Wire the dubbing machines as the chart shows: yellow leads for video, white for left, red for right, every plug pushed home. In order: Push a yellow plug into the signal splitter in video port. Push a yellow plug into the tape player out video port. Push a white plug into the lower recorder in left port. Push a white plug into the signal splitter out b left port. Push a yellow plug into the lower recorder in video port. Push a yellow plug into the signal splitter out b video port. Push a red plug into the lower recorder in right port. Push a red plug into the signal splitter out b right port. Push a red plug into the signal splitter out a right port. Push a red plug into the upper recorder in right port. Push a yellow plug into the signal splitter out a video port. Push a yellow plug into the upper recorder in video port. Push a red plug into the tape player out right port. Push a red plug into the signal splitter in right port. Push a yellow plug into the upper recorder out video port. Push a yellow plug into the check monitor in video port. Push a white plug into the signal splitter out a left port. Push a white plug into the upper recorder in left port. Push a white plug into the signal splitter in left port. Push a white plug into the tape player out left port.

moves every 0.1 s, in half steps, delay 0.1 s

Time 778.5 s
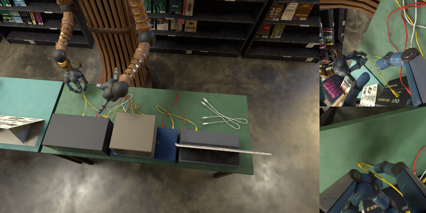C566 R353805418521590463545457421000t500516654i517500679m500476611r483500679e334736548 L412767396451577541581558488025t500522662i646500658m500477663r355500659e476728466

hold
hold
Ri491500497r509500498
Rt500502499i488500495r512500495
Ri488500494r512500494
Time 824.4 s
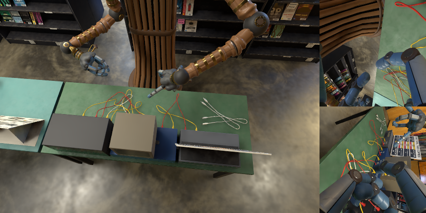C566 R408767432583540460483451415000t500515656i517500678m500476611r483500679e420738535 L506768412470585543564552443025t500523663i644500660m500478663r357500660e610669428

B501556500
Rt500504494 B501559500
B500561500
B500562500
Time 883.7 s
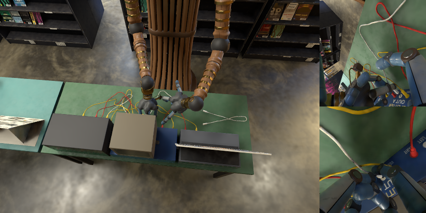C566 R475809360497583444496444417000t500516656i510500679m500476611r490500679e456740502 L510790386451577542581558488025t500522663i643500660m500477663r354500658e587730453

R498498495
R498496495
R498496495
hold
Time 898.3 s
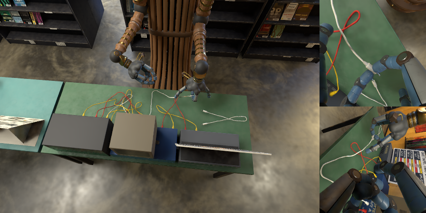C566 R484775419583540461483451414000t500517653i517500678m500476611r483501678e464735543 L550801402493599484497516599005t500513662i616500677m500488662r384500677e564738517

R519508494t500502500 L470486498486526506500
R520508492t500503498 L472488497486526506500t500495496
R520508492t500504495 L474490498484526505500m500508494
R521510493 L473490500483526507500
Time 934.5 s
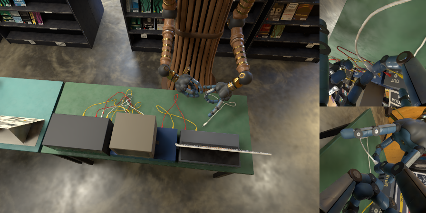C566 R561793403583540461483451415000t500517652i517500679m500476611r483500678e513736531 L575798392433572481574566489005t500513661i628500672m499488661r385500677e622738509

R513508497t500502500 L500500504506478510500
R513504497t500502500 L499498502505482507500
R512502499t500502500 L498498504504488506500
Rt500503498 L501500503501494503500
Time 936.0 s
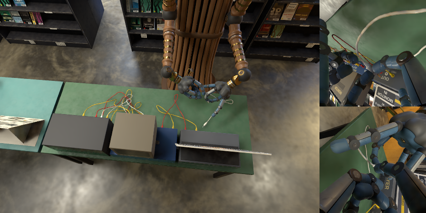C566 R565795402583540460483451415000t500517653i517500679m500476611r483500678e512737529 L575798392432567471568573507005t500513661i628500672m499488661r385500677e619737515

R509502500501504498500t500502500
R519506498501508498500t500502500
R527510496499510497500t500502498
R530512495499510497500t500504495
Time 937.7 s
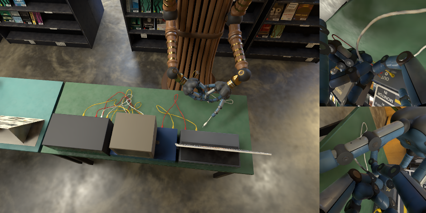C566 R573798398580538454475451417000t500516655i511500679m500476611r489500679e513737529 L574798392432567471568573507005t500513661i628500672m499488661r385500677e619737515

Rt500504495i484499490r513499493
Rr515499491
Rt500504494i484500490r516500490
hold
hold
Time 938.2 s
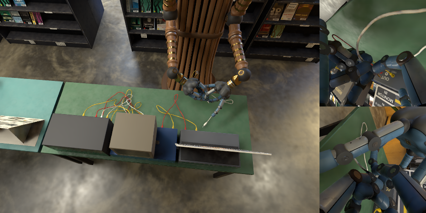C566 R573798398580538454475451417000t500517652i510500679m500476611r489500679e513737529 L574798392432567471568573507005t500513661i628500672m500488661r385500677e619737515

Lt500497498i501500499m500505497
Lt500501500i501500500m500501500
L503500499i501500500m500499500
L504500497t500502500m500498500
L506496496t500502499m500497499
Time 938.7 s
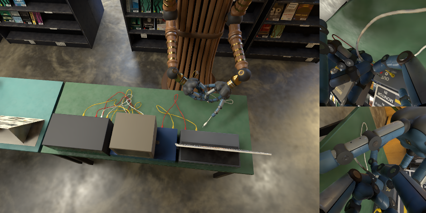C566 R573798398580538454475451417000t500517652i510500679m500476611r489500679e513737529 L575798392432567471568573507007t500514662i627500672m500488661r385500677e619738515

L512490499t500503500i501500499m500497500r498500499
L523482503t500506501i509500494m500493501r487500494
L530476506t500506501i512500492m500493501r479500489
L534472508i509500494m500494501r483500490
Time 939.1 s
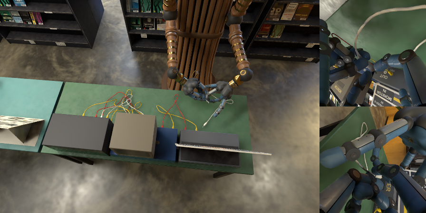C566 R573798398580538454475451417000t500517652i510500679m500475611r489500679e513737529 L578796391432567471568573507015t500518662i627500672m500483661r381500675e619738515

L533472510i511500491m500497501r484500489
L521482508i508500493r489500491
Li508500493r492500493
Lr497500497
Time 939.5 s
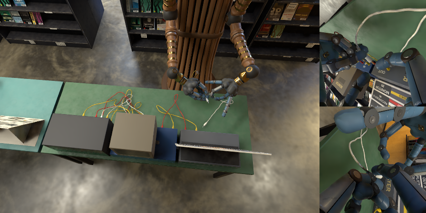C566 R573798398580538454475451417000t500516652i510500679m500476611r489500679e513737529 L584791393432567471568573507024t500522662i641500662m500478662r357500661e619737516

Li503500497r497500497
R499494502 L504498502r497500497
R500474500 L525496499502502496500
R501452498497500501500 L547494495502504492500r497500497
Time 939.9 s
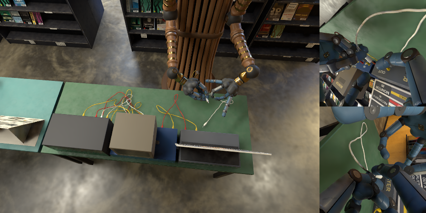C566 R573798398580538454475451417000t500517652i510500679m500476611r489500679e513737529 L584791393432567471568573507024t500522662i645500658m500478662r360500663e619737516

R504434496496502500500 L562492493504504488500r497500497
R507424495496502500500 L572490491504504487500
R508420493496502500500 L576490491504506487500r495500496
R508420493494502499500 L578490492505508485500
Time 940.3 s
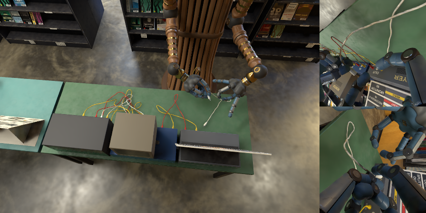C566 R574784397579538452475449418000t500517652i510500679m500475611r489500679e514736533 L597790391436573475574567507024t500522662i646500657m500478662r363500665e621738511

R505420494494502499500 L577490494507508486500r494500495
R504420496494502499500 L575488493505506485500r495500496
R508420497492500498500 L573490492505506485500r496500496
R510420498490498497500 L573492492505506485500
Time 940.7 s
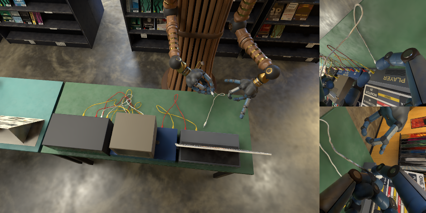C566 R575767395578536449474445420000t500516652i510500678m500476611r489500679e514736535 L615788390443580481581559506024t500522662i646500657m500478662r358500661e624740503

R514420498490498497500 L569492492505506485500
R517422497489496495500 L562492493504506487500
R516422499487496494500e504502491 L549494496505504489500
R513420500488496496500 L535494497504504493500
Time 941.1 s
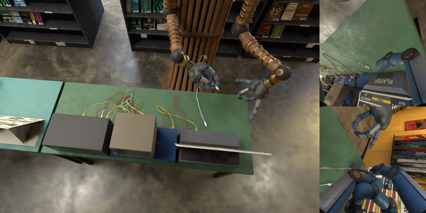C566 R578749394580531448474440424000t500517652i510500678m500476611r489500679e514736534 L631787388451586486586550504024t500522662i646500657m500478662r355500658e627740494

R513420500488496496500 L518496500
R517420502487496494500 L504496500499500497500
R519420503487496494500 L499498502
R517420502489496495500
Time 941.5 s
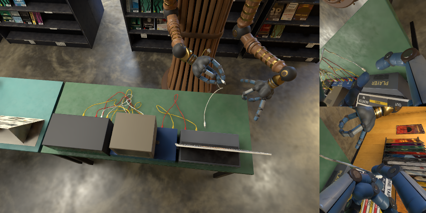C566 R582732394582524448474435429000t500517652i510500678m500476611r489500679e514737532 L636786387453588488588547503024t500522662i646500657m500478662r355500658e628740491

R515420501489496495500
R513422500488496496500
R509422500488496496500
R506422501489496495500
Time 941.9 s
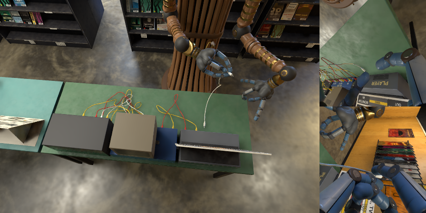C566 R586714394584518449474430434000t500517653i510500678m500475611r489500679e513738526 L636786387454588488588547503024t500522662i646500657m500478662r355500658e628740491

R504420500489496495500
R504420500489498495500
R503420499489498495500
R498422499491496496500
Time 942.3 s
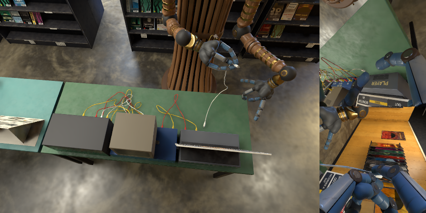C566 R588696393586511449473426439000t500516652i510500678m500476611r489500679e512739518 L636786387454588488588547503024t500522662i646500657m500478662r355500658e628740491

R497426496491496496500
R496432494491496496500
R497444496493498496500
R497458496495500497500
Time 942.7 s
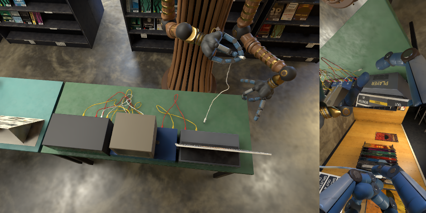C566 R588680392587506451473423443000t500517652i510500678m500476611r489500679e510740507 L636786387454588488588547503024t500522662i646500657m500478662r355500658e628740491

R498478499
R496492503
hold
hold
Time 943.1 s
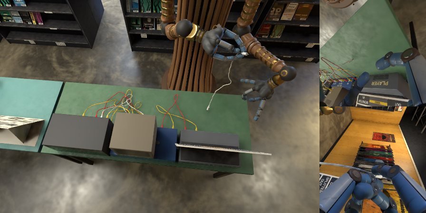C566 R588674391587504451472422444000t500517652i510500678m500475611r489500679e510740502 L636786387454588488588547503024t500522662i646500657m500478662r355500658e628740491

hold
hold
hold
R496498503
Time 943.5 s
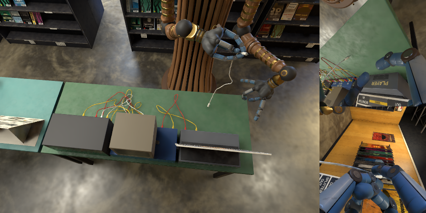C566 R588674391587504451472422444000t500516652i510500678m500476611r489500679e510740503 L636786387454588488588547503024t500522662i646500657m500478662r355500658e628740491

hold
hold
hold
hold
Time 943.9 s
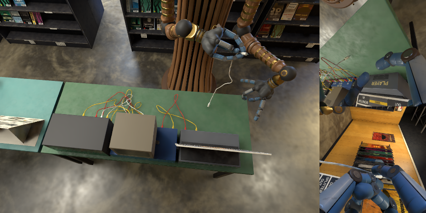C566 R587674391587504451472422444000t500517652i510500678m500476611r489500679e510740503 L636786387454588488588547503024t500522662i646500657m500478662r355500658e628740491

hold
hold
R475502505501500503500
R452508507
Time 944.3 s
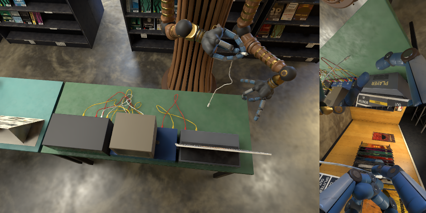C566 R587674391587504451472422444000t500517652i510500678m500476611r489500679e510740503 L636786387454588488588547503024t500522662i646500657m500478662r355500658e628740491

R437512509504500502500
R429514507503502504500
R428518506503502504500
R428524506504502504500
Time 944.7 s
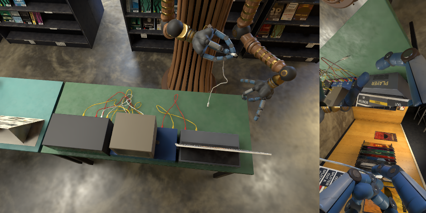C566 R575677392587506450473422443000t500517653i510500678m500475611r489499679e509740506 L636786387454588488588547503024t500522662i646500657m500478662r355500658e628740491

R428530504504502504500
R430534505504502504500
R432538506506504505500
R436542506509506509500
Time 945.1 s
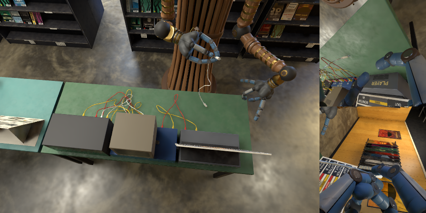C566 R559684393585510449475423441000t500517652i510500678m500476611r489499679e509740511 L636786387454588488588547503024t500522662i646500657m500478662r355500658e628740491

R441548506510508512500
R445552506510510512500
R450556506510510512500
R452558507511508510500
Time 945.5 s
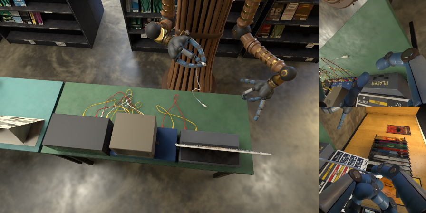C566 R546695393581520445476425438000t500517652i510500678m500476611r489499679e511739515 L636786387454588488588547503024t500522662i646500657m500478662r355500658e628740491

R454560506511508510500
R453562504510508512500e513498513
R456564503510508512500
R460564500511508510500
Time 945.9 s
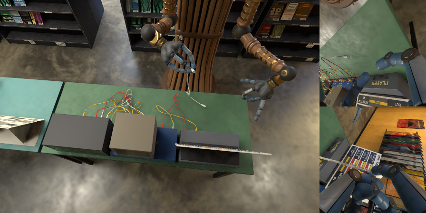C566 R535709394576530442478428434000t500517652i510500678m500475611r489499679e513739520 L636786387454588488588547503024t500522662i646500657m500478662r355500658e628740491

R463566497511510510500
R466566496510510512500
R467566495510510516500
R469566491512514517500
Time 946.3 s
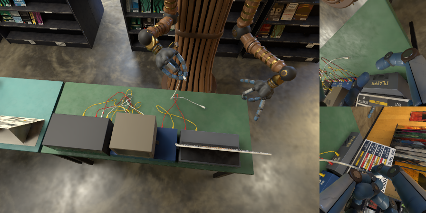C566 R527724393569540440479432430000t500516652i510500678m500476611r489500679e514738523 L636786387454588488588547503024t500522662i646500657m500478662r355500658e628740491

R469566491513516520500
R470566492513516522500
R471566490513516522500
R473566487513516522500
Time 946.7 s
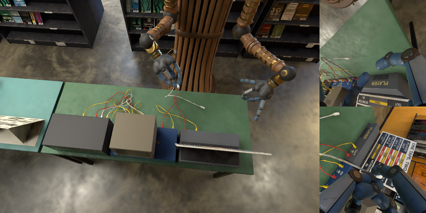C566 R520740390556554437481435426000t500517652i510500678m500476611r489500679e515738526 L636786387454588488588547503024t500522662i646500657m500478662r355500658e628740491

R476564486513516522500
R477562484512516521500
R480558481510516521500
R486550484509514518500
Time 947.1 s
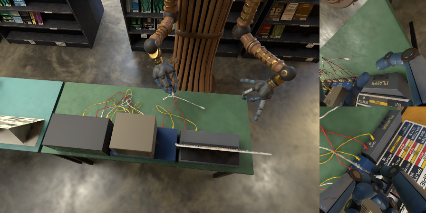C566 R513755386539568438482439423000t500517652i510500678m500476611r489500679e514738526 L636786387454588488588547503024t500522662i646500657m500478662r355500658e628740491

R493530492506508510500
hold
hold
hold
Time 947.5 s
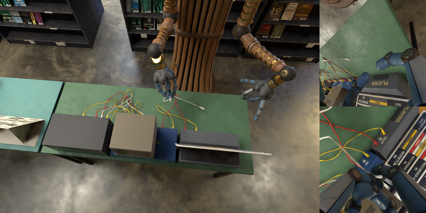C566 R511762384529573439482441421000t500517653i510500678m500475611r489500679e514738525 L636786387454588488588547503024t500522662i646500657m500478662r355500658e628740491

hold
hold
R500524500502502505500 L474498503502502501500
R501550498505504512500 L445496504504504500500
R499566493508506515500 L424494504506506501500
